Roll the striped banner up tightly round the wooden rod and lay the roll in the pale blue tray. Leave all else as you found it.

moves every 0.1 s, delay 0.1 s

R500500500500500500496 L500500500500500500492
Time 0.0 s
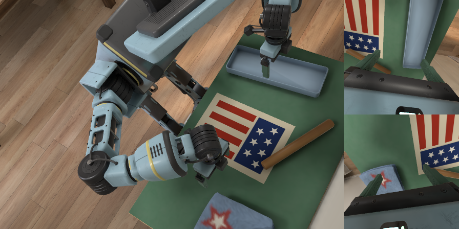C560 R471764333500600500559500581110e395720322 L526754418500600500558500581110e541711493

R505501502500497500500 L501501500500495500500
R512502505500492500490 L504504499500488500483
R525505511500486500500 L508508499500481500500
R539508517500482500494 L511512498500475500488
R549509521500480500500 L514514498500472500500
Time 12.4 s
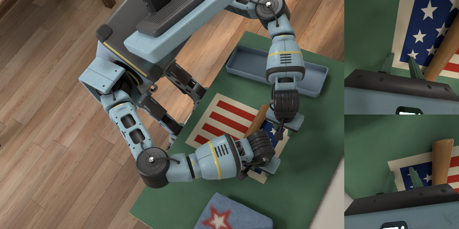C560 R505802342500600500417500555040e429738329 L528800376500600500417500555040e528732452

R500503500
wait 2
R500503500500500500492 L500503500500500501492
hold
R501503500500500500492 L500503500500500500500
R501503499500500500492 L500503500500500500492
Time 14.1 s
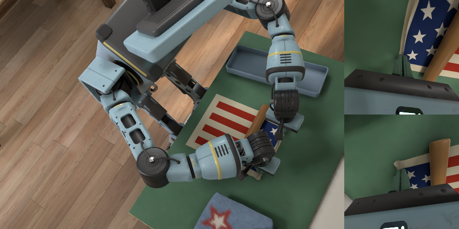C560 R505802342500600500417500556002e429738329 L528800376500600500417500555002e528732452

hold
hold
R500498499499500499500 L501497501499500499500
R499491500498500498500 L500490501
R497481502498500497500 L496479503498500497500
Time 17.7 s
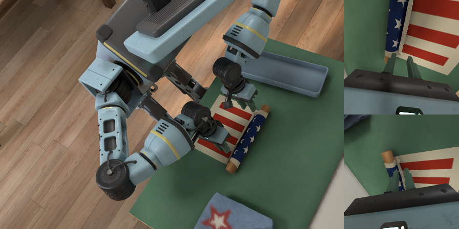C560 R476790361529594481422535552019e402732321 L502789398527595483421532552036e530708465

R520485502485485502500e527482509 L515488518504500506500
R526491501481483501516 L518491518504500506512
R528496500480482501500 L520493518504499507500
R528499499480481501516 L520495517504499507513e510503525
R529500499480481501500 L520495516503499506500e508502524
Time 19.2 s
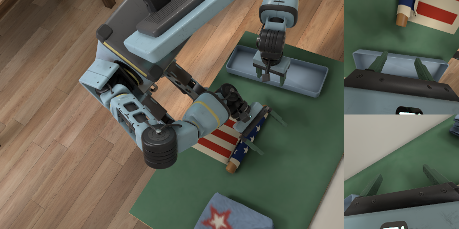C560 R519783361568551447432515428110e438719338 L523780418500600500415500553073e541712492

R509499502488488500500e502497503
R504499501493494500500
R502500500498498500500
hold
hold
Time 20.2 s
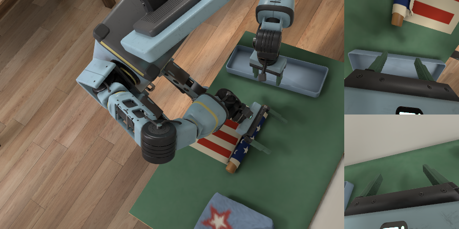C560 R519783364577542452446500416110e435717341 L518780420499600500415499553073e537712494

B448488501
B449488500
B456489500
B468492500
B483496501
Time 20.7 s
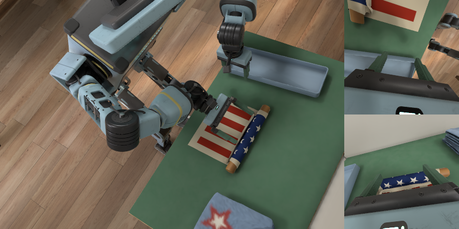C560 R493782375577542452447500415110e410717352 L491779431500600499415500553073e512712504

hold
hold
hold
hold
hold
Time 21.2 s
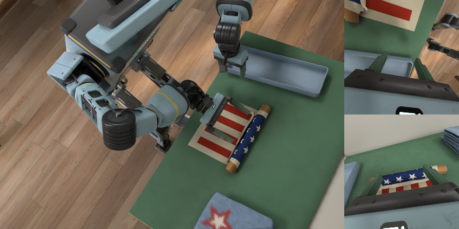C560 R492783376577542452447500415110e407717354 L490780432500600500415500553073e508712506

hold
hold
R503502498
R507504495
R514507490
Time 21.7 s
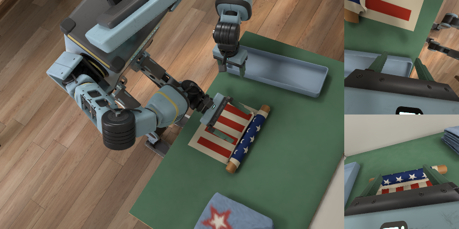C560 R493783375577542452447500415110e407718354 L490780432500600500415500553073e508712506

R519509487500501500500
R522512485
R523513485
R522513485
R521514485
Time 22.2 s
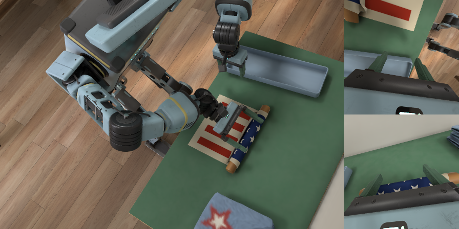C560 R504789368576542451446500416110e410723354 L490780432500600500415500553073e508712506

R518513488500501500500
R514511491
R511513493e503520499
R506515495
R495509502
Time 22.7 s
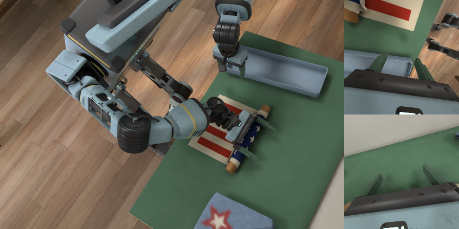C560 R512797362576542450445500416110e414732356 L490780432500600500415500553073e508712506

R485498510
R476494515
R472493518
R471492519
R472492519e495489497
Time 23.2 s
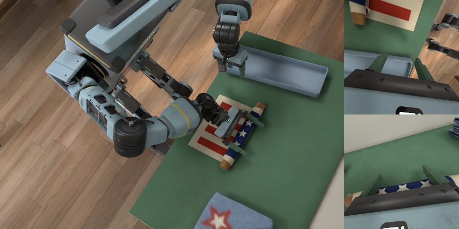C560 R501795369576542450445500416110e411732353 L490780432500600500415500553073e508712506

R475494516e496490499
R481494512e497495498
R494492504
R508493495
R522500486
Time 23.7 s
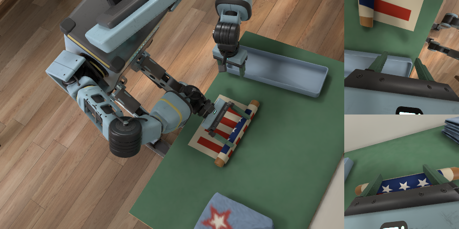C560 R492791375576542450445500416110e408728352 L490780432500600500415500553073e508712506

R529513481
R523520485
R511518493
R496508502
R485499510
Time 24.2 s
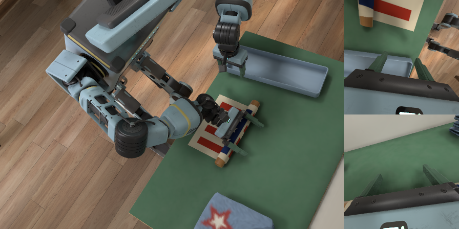C560 R502798369576542450445500416110e411733353 L490780432500600500415500553073e508712506

R477495515e496491498
R472493518
R470493519
R471494519
R475494516
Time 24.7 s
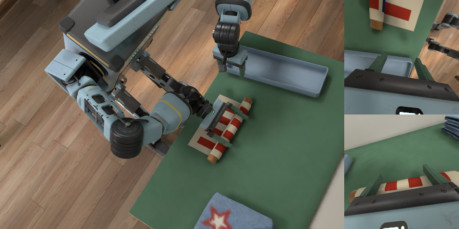C560 R488794378576542450445500416110e408730352 L490780432500600500415500553073e508711506

R481495512
R494493504
R506490496
R507493495
hold
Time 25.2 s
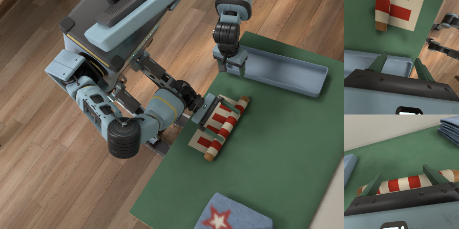C560 R484790380576542450445500416110e407728351 L490780432500600500415500553073e508711506

hold
hold
hold
hold
hold
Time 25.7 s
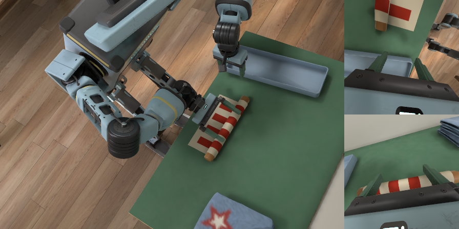C560 R484790380576542450445500416110e407727351 L490780432500600500415500553073e508711506

R516508491
R531516482500500501500
R526519484
R511517492
R496509503
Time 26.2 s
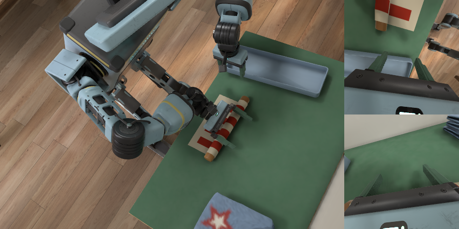C560 R493797375575543450445500416110e409731352 L490780432500600500415500553073e508711506

R484499511
R475495516e498494499
R471493519
R469492520
R469493519500500500500
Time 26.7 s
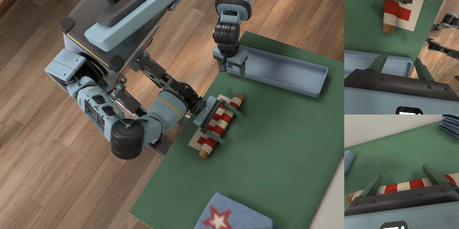C560 R481794383576543451445500416110e408731351 L490780432500600500415500553073e508711506

R473494517
R480494512
R494492504
R508491495
R521501486e498494499
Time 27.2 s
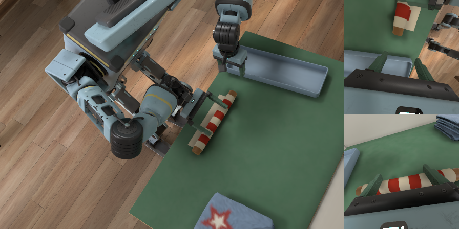C560 R473791388576543451445500416110e408730351 L490780432500600500415500553073e508711506

R529513481
R523518485
R511518493
R496509503
R484499510
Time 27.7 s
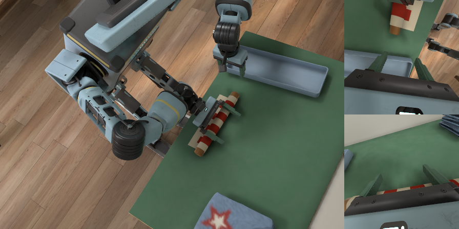C560 R483797381576542450445500416110e409733351 L490780432500600500415500553073e508711506

R474497516
R470495519
R468495521e505500504
R468495520e507501506
R472496517e507503506
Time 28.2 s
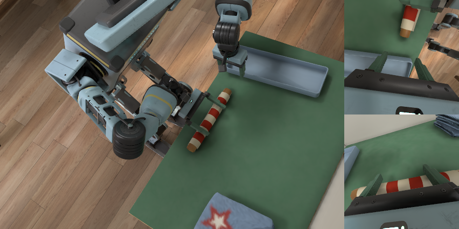C560 R469793391576542451445500416110e409733352 L490780432500600500415500553073e508711506

R479496513e506503505
R492493505
R505490495
R510487485502500503500
R510486477504500506500
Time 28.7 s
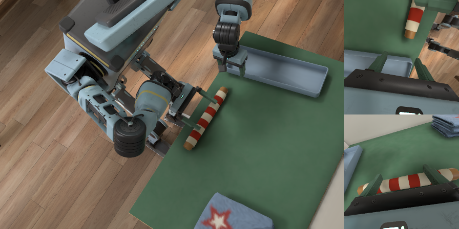C560 R464789393575543451445500416110e410731353 L490780432500600500415500553073e508711506

R509483467505500508500
R509480459506500510500 L499500499
R506480455507500511500 L495500494
R501483453507500511500e450481484 L488500488
R495486451507499511500e449484487 L478501477
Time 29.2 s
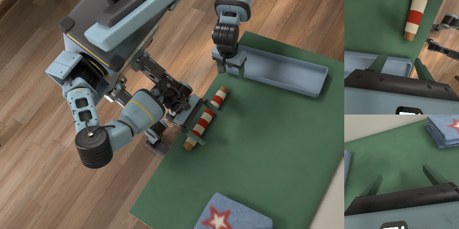C560 R468779370565563457445500417110e383717340 L487780430500600500415500553073e507711503

R489489451507499511500e451492489 L470501467500501500500
R484492452507500511500e456507489 L465501462
R481494453507500511500 L463502461
R481497458507500511500 L463504461500501500500
R483497465507500510500 L464507462
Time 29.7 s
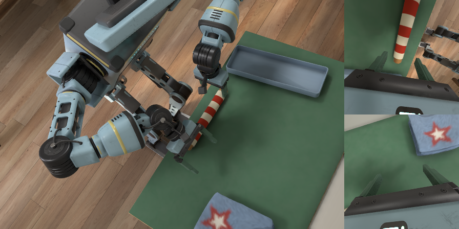C560 R461774346552578466445500416110e363718336 L470781412500600500416500554073e501711484

R488498476505500509500e490507498 L469512467e477506461
R492499485504500508500e498507498 L476517475
R496500493 L487518486
L495514495
L499508500500501500500
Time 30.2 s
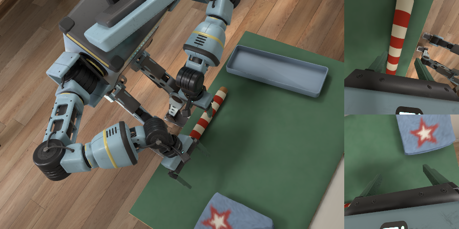C560 R456774336542587473446500416110e357720335 L457788398500600500416500554073e490715466

hold
hold
hold
hold
L505501497
L510503494499500500492
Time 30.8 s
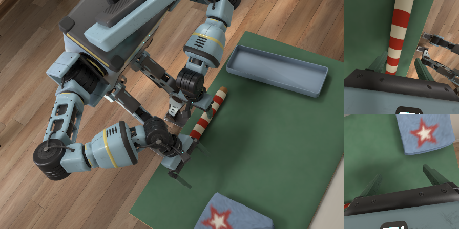C560 R456774337542587473445500416110e357720335 L457790398500600500417500555073e490716466

L512513494
L510521495
L505519497
L502512498
L500506500
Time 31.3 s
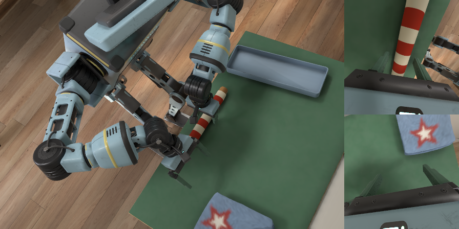C560 R456774336542587473445500416110e357720335 L462797396500600500416500555065e491721465

hold
hold
L500500500500500500460
L500500500500500500460
L500500500500500500460
L500500500500500500460
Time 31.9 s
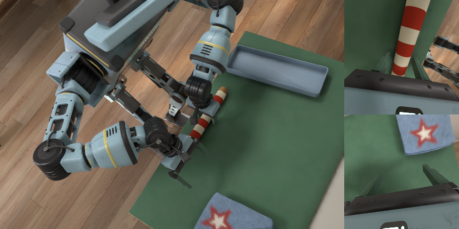C560 R456774336542587473445500416110e357720335 L462798396500600500417500555051e491722464

L500500500500500500463
hold
hold
hold
L500492500
L501482500
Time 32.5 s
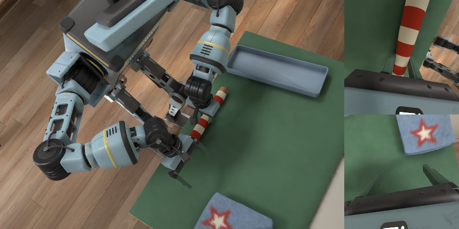C560 R456774336542587473445500416110e357720335 L462797396500600500417500555033e491721465

L506468504500506499500
L513459509500512500500
L524463517500517500500
L536474525500521500500
L543487530500523500500e522497538
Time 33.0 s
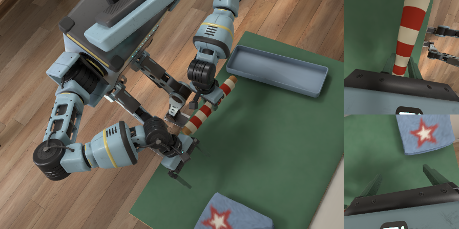C560 R456774336542587473445500416110e357720335 L472779403500600499433501574033e497714476

L545497531500524500500e521502538
L545501531500524500500e520507538
R500500500 L545501532500523500500e517507537
L545501533501523500500
L545501532501523499500
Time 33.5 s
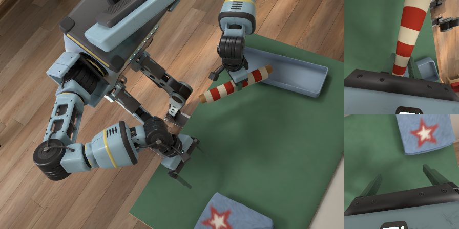C560 R456774337542587473445500416110e357720335 L495779419500600499467501594033e506716493

L545501531500523499500
L545501531500524500500
L545501532500524500500e505506531
L545503531500523500500
L540507527500523500500
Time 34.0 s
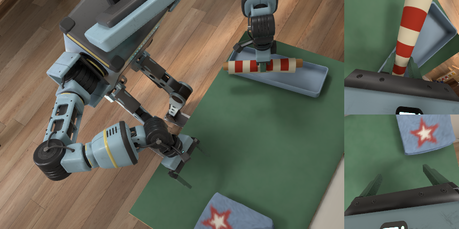C560 R456774337542587473445500416110e357721335 L523780438500600499516501599033e512722514

L532512522500523499500
L519513513500520499500
L507512505500515499500
L501507501500508500500
L500502500500503500500
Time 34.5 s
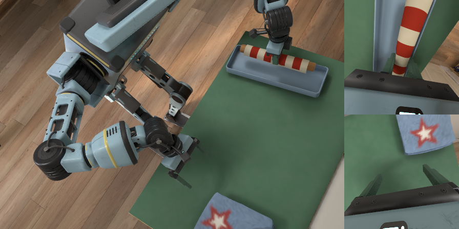C560 R456774337542587473445500416110e357721335 L532786444500600499545501589033e513727519

hold
hold
hold
L499503499
L499507498
L498512497501500500500
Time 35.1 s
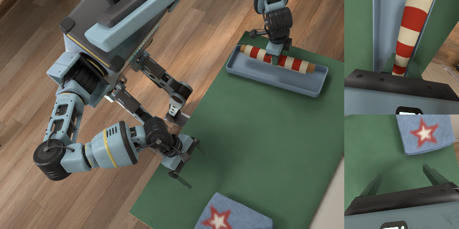C560 R456774337542587473445500416110e357721335 L532787444500600499546501589033e513727519

L497514495
L495513491
L494511488e500501488
L494510488
L495509490
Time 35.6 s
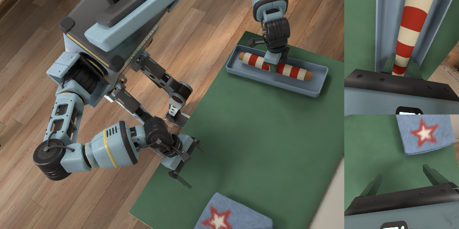C560 R456774337542587473445500416110e357720335 L530794439500600500546500589033e513729515

L496507494
L498504496
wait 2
L500500500
hold
L500501500500500501520
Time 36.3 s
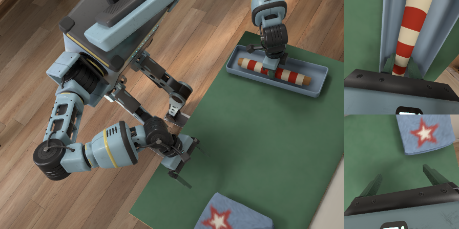C560 R456774337542587473445500416110e357720335 L528797437500600500546500589033e513731512

hold
L500500500
hold
L500499500
L500493500
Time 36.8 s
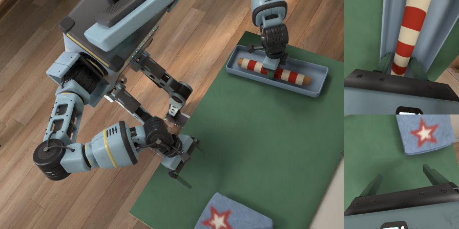C560 R456774337542587473445500416110e357720335 L528797437500600500546500589053e513731511

L500485500
L500473500
L498464501
L493460505
L487460509501500500500
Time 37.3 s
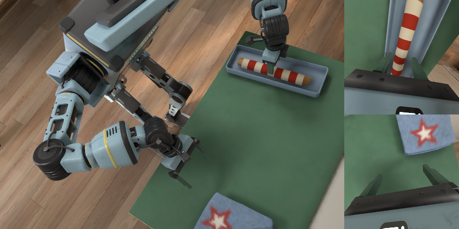C560 R456774336542587473445500416110e357720335 L528783437500600500546500589053e513726512

L483467512e496481514
L480477514
L484486512
L490492507
L495497503500500500500
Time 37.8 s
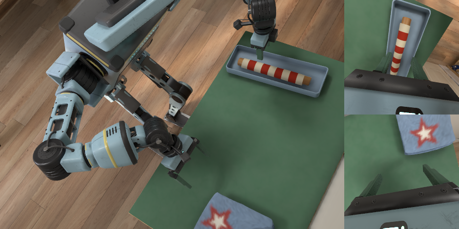C560 R456774337542587473445500416110e357720335 L519770443500600500546500589053e511718520

hold
hold
hold
hold
hold
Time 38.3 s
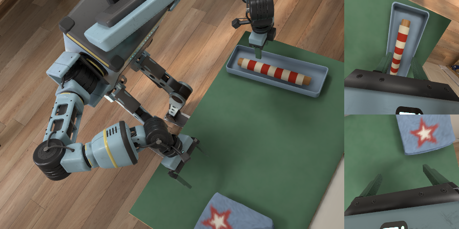C560 R456774337542587473445500416110e357720335 L518769444500600500546500589053e511718521

hold
hold
hold
hold
hold
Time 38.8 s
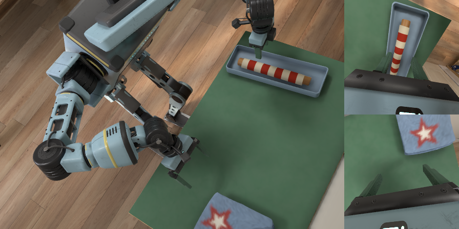C560 R456774337542587473445500416110e357720335 L518769444500600500546500589053e511718521

done
